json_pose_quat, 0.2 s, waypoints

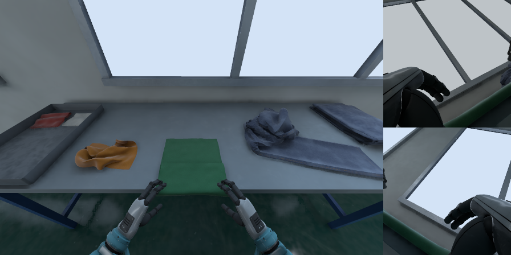R 373 -112 22, 71 51 -49, 48 16 86, 75, tips 15 1 125, 21 92 125, 4 92 125. L 373 111 21, 71 -51 -48, -48 15 -86, 75, tips 15 -2 124, 21 -92 126, 4 -92 125. Base. Head 0 40. Camera 182 0 500, 77 0 -64, 0 -100 0
{"right": {"position": [0.373, -0.112, 0.022], "rotation": [0.197, 0.450, 0.735, 0.468], "gripper": 0.075, "thumb": [0.015, 0.001, 0.125], "index": [0.021, 0.092, 0.125], "middle": [0.004, 0.092, 0.125]}, "left": {"position": [0.373, 0.111, 0.021], "rotation": [0.196, -0.451, 0.734, -0.468], "gripper": 0.075, "thumb": [0.015, -0.002, 0.124], "index": [0.021, -0.092, 0.126], "middle": [0.004, -0.092, 0.125]}, "base": [0.000, 0.000, 0.000], "head": [0.000, 0.699]}

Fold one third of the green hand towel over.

{"right": {"position": [0.373, -0.113, 0.019], "rotation": [0.201, 0.451, 0.733, 0.468], "gripper": 0.078, "thumb": [0.015, 0.000, 0.125], "index": [0.021, 0.093, 0.125], "middle": [0.004, 0.093, 0.125]}, "left": {"position": [0.373, 0.110, 0.018], "rotation": [0.198, -0.452, 0.732, -0.469], "gripper": 0.077, "thumb": [0.015, -0.001, 0.124], "index": [0.021, -0.092, 0.125], "middle": [0.004, -0.093, 0.125]}}
